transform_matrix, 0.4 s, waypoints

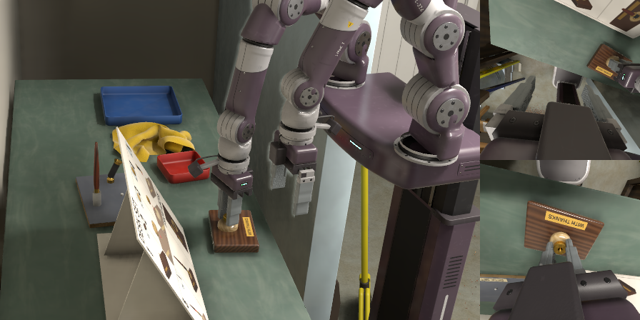R 388 -29 902, 0 0 -100, -20 98 0, 24. L 352 173 1068, 0 0 -100, 0 -100 0, 94. Base. Camera 1005 1367 1847, -37 -81 -46, -92 37 8
right matrix: -0.980 -0.198 0.001 0.388 -0.198 0.980 0.002 -0.029 -0.001 0.001 -1.000 0.902; gripper: 0.024
left matrix: 1.000 0.000 -0.002 0.352 0.000 -1.000 0.001 0.173 -0.002 -0.001 -1.000 1.068; gripper: 0.094
base: 0.000 0.000 0.000

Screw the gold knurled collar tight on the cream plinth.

right matrix: -0.992 0.125 0.002 0.389 0.125 0.992 0.005 -0.028 -0.001 0.005 -1.000 0.902; gripper: 0.000
